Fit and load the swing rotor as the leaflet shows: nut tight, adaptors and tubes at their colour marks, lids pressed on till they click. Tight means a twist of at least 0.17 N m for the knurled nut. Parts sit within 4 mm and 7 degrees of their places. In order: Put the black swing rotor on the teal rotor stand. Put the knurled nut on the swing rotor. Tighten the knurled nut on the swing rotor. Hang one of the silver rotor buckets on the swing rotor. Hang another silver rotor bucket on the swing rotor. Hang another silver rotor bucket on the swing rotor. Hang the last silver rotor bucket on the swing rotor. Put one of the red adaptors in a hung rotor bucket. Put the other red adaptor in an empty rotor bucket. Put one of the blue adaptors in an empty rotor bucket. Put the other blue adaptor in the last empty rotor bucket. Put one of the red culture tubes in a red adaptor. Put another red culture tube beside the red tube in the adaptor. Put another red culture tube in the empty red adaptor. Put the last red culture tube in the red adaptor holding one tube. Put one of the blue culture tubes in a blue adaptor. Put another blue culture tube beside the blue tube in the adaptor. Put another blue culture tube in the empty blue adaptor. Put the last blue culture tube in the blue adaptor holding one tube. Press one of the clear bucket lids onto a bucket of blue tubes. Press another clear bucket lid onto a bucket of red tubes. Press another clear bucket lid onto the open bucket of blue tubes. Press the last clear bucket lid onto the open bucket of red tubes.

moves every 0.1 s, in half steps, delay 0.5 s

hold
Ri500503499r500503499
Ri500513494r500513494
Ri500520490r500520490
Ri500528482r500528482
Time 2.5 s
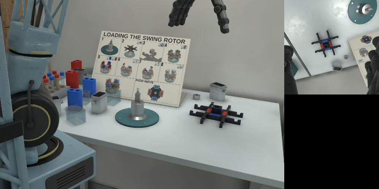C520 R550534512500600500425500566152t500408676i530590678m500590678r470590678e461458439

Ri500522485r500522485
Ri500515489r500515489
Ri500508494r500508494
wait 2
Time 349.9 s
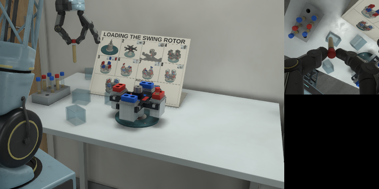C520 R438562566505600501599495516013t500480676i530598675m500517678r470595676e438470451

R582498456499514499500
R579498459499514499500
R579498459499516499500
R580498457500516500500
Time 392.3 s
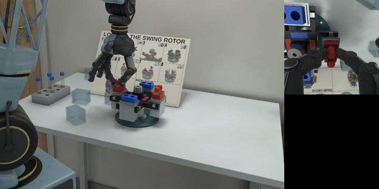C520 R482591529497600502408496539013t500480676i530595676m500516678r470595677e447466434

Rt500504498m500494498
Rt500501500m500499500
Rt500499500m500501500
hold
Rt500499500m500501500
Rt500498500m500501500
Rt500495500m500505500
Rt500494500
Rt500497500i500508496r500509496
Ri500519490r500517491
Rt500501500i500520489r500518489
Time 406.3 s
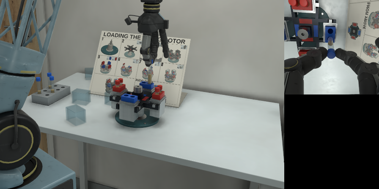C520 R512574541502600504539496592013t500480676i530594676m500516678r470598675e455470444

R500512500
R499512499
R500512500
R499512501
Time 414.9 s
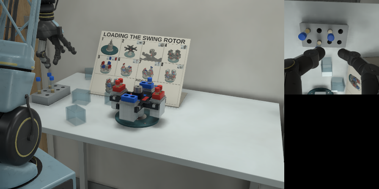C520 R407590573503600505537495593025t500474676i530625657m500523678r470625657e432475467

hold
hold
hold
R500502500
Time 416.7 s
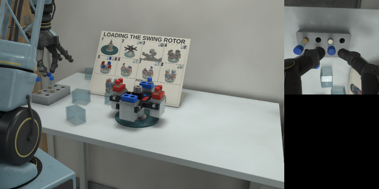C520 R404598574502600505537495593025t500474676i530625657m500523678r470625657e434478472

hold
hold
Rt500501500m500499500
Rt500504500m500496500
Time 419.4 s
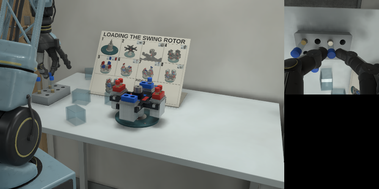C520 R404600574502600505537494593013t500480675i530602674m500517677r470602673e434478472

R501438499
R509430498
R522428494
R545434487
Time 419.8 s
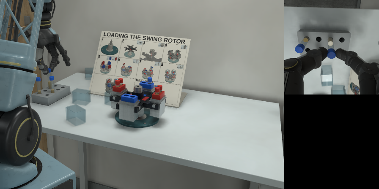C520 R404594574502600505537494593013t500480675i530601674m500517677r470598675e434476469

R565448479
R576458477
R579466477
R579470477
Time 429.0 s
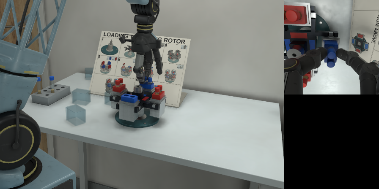C520 R506592543502600505539495592019t500478675i530601674m500520678r470596676e457472448

Ri500508493r500507494
hold
Ri500503497
hold
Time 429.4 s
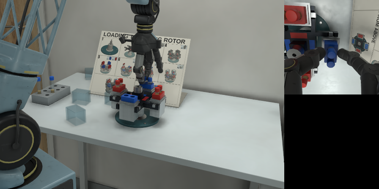C520 R506592543502600505539495592023t500476675i530613666m500522678r470612667e457472448

R501498499
R500492500
R500486500
R500472500
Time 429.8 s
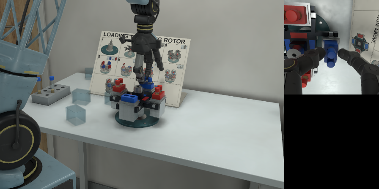C520 R506592543502600505539495592024t500475675i530624658m500523678r470614666e457472448

R500460500
R487450501
R471448504
R444462510500498500500
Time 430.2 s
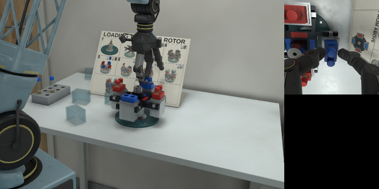C520 R506590543502600505539495592024t500475675i530624657m500523678r470614666e457472447

R421486517500496500500
R410502519
R410504519499498501500
R410504517499496501500
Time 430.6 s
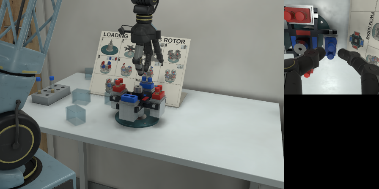C520 R504580544502600505539495592024t500475675i530624657m500523678r470615666e453470444

R408506518
R407504516500498500500
R407504516501498501500
R406504515501496501500
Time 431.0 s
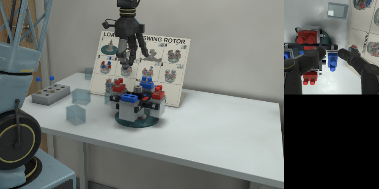C520 R486579548502600505537495593024t500475675i530624657m500523678r470615666e447468443

R407502516
R408502518500496500500
R408504518
R409504515
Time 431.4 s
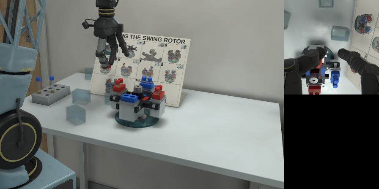C520 R466580551502600505536495593024t500475675i530624657m500523678r470615666e441468443

R407504516501498501500
R410504517501496501500
R414508515
R423514513500498503500
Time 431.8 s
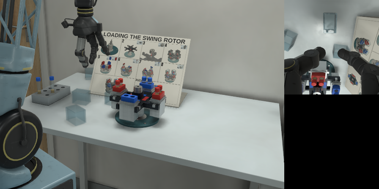C520 R445581555503600505533495594024t500475675i530624657m500523678r470615666e438467445

R433522512
R447530510500498500500
R459532508
R471532507
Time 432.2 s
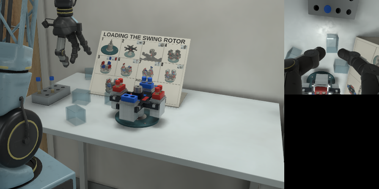C520 R426582559502600505532494595024t500475675i530624657m500523678r470615666e435468449

R480528505
R486520502
R490514501
hold
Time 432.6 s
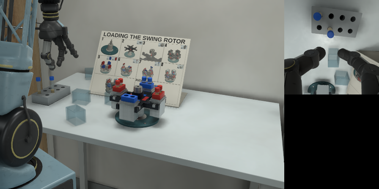C520 R414588561502600505530495595024t500475675i530624657m500523678r470615666e433470455

R500502500
hold
hold
hold
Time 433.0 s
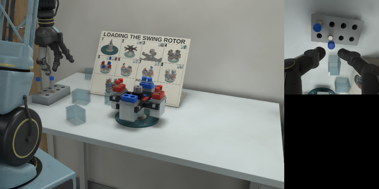C520 R410593562502600505530495595024t500475675i530624657m500523678r470615666e433471458

R500502500
R500506500
R500510500
R500512503
R500512503
R500512500
R501510499
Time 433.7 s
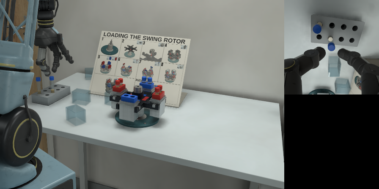C520 R410593562502600505530495595024t500475675i530624657m500523678r470615666e433472458

R500510500
R500512500
R501512499
R503510500
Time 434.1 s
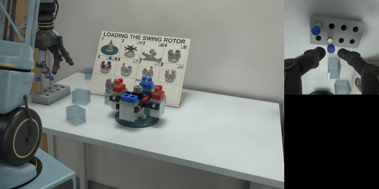C520 R410596562502600505530495595024t500475675i530624657m500523678r470615666e434472460

R501510501
R500510500
R500506500
R500502500
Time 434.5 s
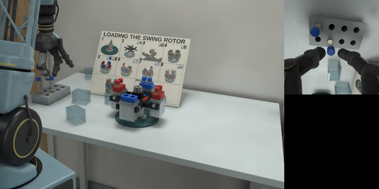C520 R410598562502600505530495595024t500475675i530624657m500523678r470615666e434473461

hold
hold
hold
Rt500502500m500498500r500510491
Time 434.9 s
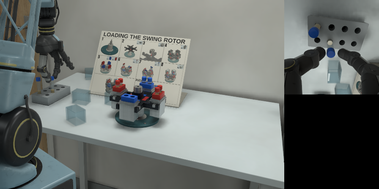C520 R410601562502600505530495595024t500475675i530624657m500523678r470615666e434473462

Rt500504500m500496500
hold
Rt500504500m500496500
Rt500504500m500496500
Rt500504500m500496500
Rt500501500i500499501m500497499r500505495
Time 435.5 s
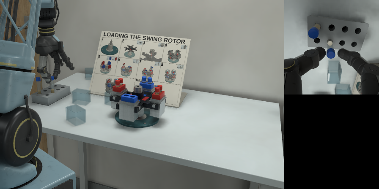C520 R410601562502600505530495595022t500476675i530624657m500522678r470617663e434473462

Rt500503498i500495504m500493497r500502498
Rt500505498i500493506m500490496r500497502
Ri500492506m500491497r500494504
Rt500506498i500492506m500491497r500494504
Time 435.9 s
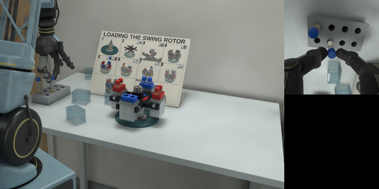C520 R410601562502600505530495595015t500480676i530624657m500518678r470619662e434473462

Ri500492506r500497502
Ri500492505
R500498500i500492505r500502498
R500494500i500492505
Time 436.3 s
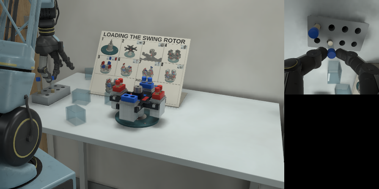C520 R410601562502600505530495595014t500480675i530618662m500517677r470612667e434473462

R500486500i500492505r500503498
R500478500i500492504
R500468500i500492504
R499460499i500493504
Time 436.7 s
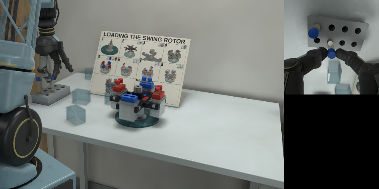C520 R410601562502600505530495595013t500480675i530609668m500517677r470605672e434473462

R499450499
R500442500
R506438497
R513434491
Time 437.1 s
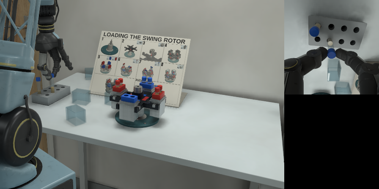C520 R410596562502600505530495595013t500480675i530599674m500517677r470604673e434472460

R528434480499498501500
R545442470
R557454462
R563462459
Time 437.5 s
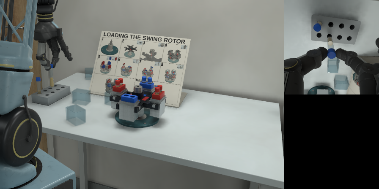C520 R410584562502600505530494595013t500480675i530595676m500517677r470605672e432470454

R566466457500498500500
R569466454
R572468451499498499500
R573478450
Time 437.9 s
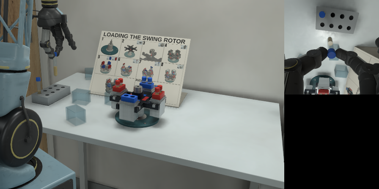C520 R419572556501600505530495595013t500480675i530595676m500517677r470605672e431466443

R573486450
R573490450
R573494453499498499500
R573498453
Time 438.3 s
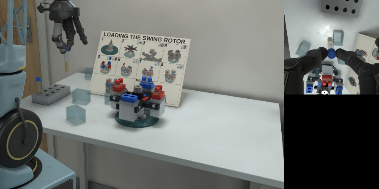C520 R434565546501600506528494596013t500480675i530595676m500517677r470605672e429464431

R573498453499498499500
R575496451
R575498451500498500500
R572498451
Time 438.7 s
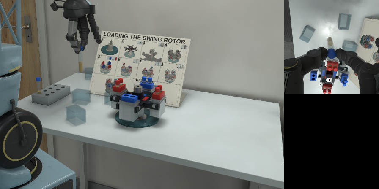C520 R450562536501600505527494596013t500480675i530595676m500517677r470605672e426463423

R570498453499498499500
R569498454
R567498455
R560498459499498499500
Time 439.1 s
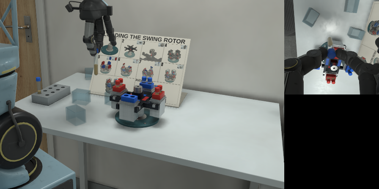C520 R466562525501600506526494596013t500480675i530595676m500517677r470605672e424462417

R556500463
R551502467
R545508470500500500500
R538516474
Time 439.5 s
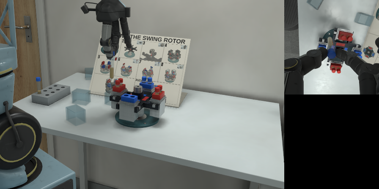C520 R481562515501600506525494597013t500480675i530595676m500517677r470605672e424462415

R528522480
R516528488
R507528493
R504526496
